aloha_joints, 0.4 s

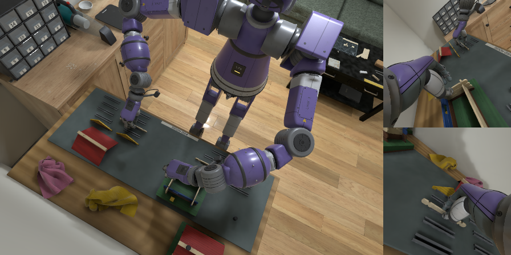R joints 23 75 -53 114 10 -37 73, 375 -327 28, 8 0 -100, 100 0 8, 0, tips 15 40 124, 24 54 126, 6 54 125, -10 40 63. L joints 76 21 -76 67 101 -55 -57, 514 -31 127, 4 -12 -99, -3 99 -12, 17, tips 15 -31 124, 24 -63 125, 6 -63 125, -10 -40 65. Torso joints 522. Base. Camera 739 54 970, -46 -13 -88, -45 89 11
[1.333, 0.364, -1.324, 1.174, 1.764, -0.957, -0.996, 0.17, 0.015, -0.031, 0.124, 0.024, -0.063, 0.125, 0.006, -0.063, 0.125, -0.010, -0.040, 0.065, 0.403, 1.307, -0.934, 1.987, 0.166, -0.646, 1.281, 0.00, 0.015, 0.040, 0.124, 0.024, 0.054, 0.126, 0.006, 0.054, 0.125, -0.010, 0.040, 0.063, 0.522, 0.000, 0.000, 0.000]

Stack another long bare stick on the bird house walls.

[1.343, 0.565, -1.418, 1.560, 1.443, -0.758, -0.369, 0.13, 0.015, -0.032, 0.124, 0.024, -0.062, 0.125, 0.006, -0.061, 0.125, -0.010, -0.040, 0.066, 0.453, 1.306, -0.926, 2.049, 0.238, -0.725, 1.231, 0.00, 0.016, 0.052, 0.120, 0.022, 0.046, 0.123, 0.006, 0.047, 0.123, -0.010, 0.041, 0.058, 0.522, 0.000, 0.000, 0.000]
